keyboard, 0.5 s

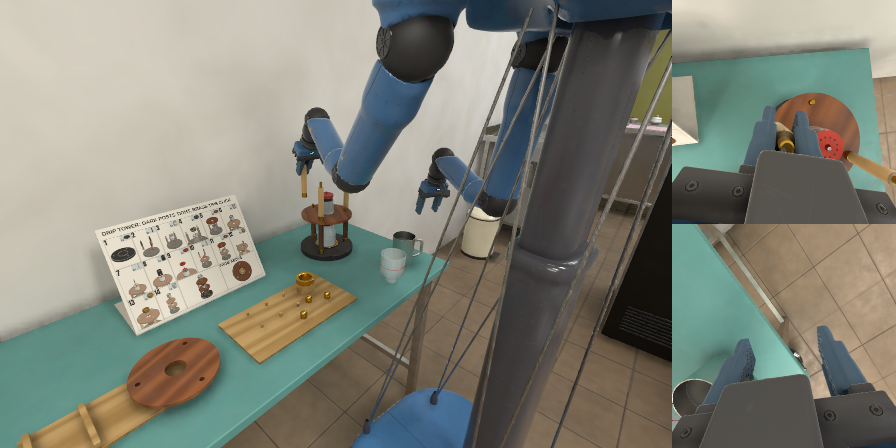R 363 496 1259, -9 97 25, 93 0 36, 65. L -117 333 1216, -27 85 45, 86 0 51, 19. Base. Camera 662, 0 41 91, 100 -1 0

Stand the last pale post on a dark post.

L> d23 f9 w74 e3 x19
